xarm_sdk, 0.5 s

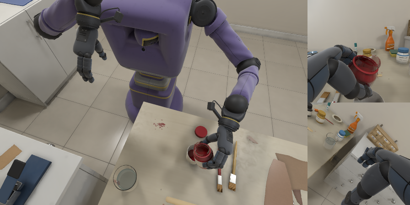R 538 -25 297, 0 0 -100, 100 0 0, 83, tips 17 -11 104, 26 92 107, 7 92 107. L 650 383 123, 49 -48 -73, -86 -40 -32, 53, tips 17 -5 106, 26 -74 107, 7 -74 107. Camera 841 269 649, -54 -17 -83, -31 95 0
right.set_servo_cartesian([538.1, -25.2, 296.8, -179.9, 0.1, 90.0])
right.set_gripper_position(850)
right.move_thumb(16.7, -10.7, 104.2)
right.move_index(26.3, 91.7, 106.6)
right.move_middle(7.2, 91.7, 106.6)
left.set_servo_cartesian([650.2, 383.4, 122.7, -156.4, -37.7, -80.3])
left.set_gripper_position(549)
left.move_thumb(16.7, -5.2, 105.7)
left.move_index(26.3, -74.2, 106.6)
left.move_middle(7.2, -74.2, 106.6)

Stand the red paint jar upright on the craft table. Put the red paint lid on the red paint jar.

right.set_servo_cartesian([538.1, -25.2, 296.9, -179.9, 0.1, 90.0])
left.set_servo_cartesian([661.7, 273.0, 122.5, -169.7, -53.7, -60.7])
left.set_gripper_position(396)
left.move_thumb(18.7, -39.4, 99.6)
left.move_index(26.3, -50.5, 101.6)
left.move_middle(7.2, -60.5, 104.6)
